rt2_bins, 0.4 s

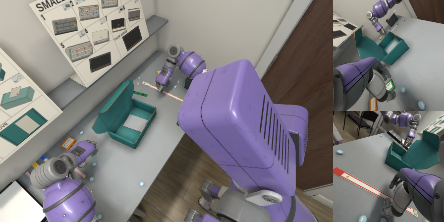R 588 -334 874, 6 -1 -100, 8 100 -1, 18, tips 17 24 106, 17 70 108, 6 43 74, -10 40 66. L 618 182 928, 24 4 -97, -16 99 0, 40, tips 15 -20 124, 21 -74 125, 4 -75 125, -12 -75 122. Base. Camera 228 208 1620, 30 -47 -83, -84 -54 0

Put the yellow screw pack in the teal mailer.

0 160 90 142 121 100 59 175 127 124 129 128 133 128 128 128 128 128 128 128 128 128 128 128 128 128 150 128 128 128 128 128 128 128 128 128 128 128 128 128 128 128
